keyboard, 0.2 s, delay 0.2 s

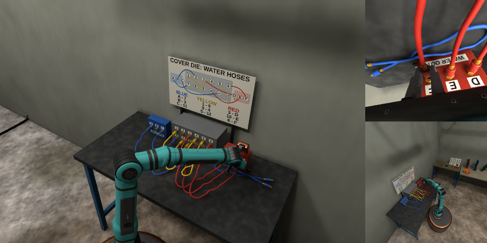R 329 1141 1180, 31 82 48, -84 0 54, 16. Base. Camera 1220, 0 57 82, 100 0 0

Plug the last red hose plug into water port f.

> d3 w4 x16
